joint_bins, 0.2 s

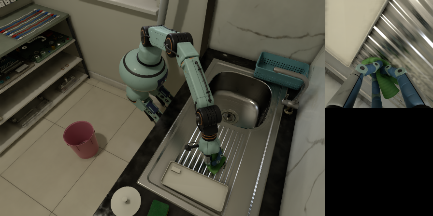R joints 43 52 51 10 51 -147, 525 -506 852, 24 -20 -95, -14 96 -24, 8, tips 0 2 145, -9 14 140, -18 -1 141. Torso joints 183. Base. Camera 543 -959 1714, -31 56 -77, 88 47 -1

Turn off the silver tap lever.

128 128 128 128 128 128 28 128 128 128 128 128 128 128 128 128 128 128 128 128
